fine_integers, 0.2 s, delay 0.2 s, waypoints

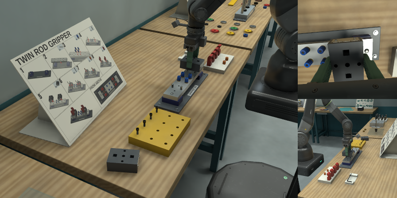R 411 97 93, 0 0 -100, 1 -100 0, 58. Base. Camera 53 1173 616, 39 -75 -53, -88 -47 1
41130,9740,9261,-31402,-169,-51,5772,0,0,0

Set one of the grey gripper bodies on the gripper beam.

41231,9602,9362,-31391,-178,-65,4768,-10,60,4
